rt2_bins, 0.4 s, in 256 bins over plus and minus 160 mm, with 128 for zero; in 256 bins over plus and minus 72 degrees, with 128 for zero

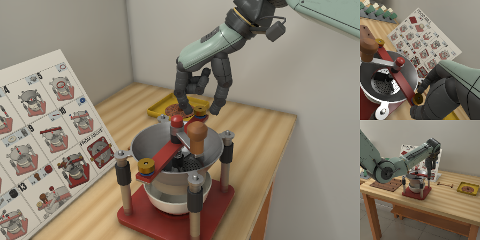R 703 -26 187, 1 -1 -100, 84 55 0, 18, tips 19 30 149, 20 82 150, 8 52 89, -13 48 80. Base. Camera 387 444 482, 54 -68 -50, -79 -61 -2

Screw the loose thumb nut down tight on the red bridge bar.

0 129 129 127 128 128 185 215 128 128 128 128 128 128 128 128 128 128 128 128 128 128 128
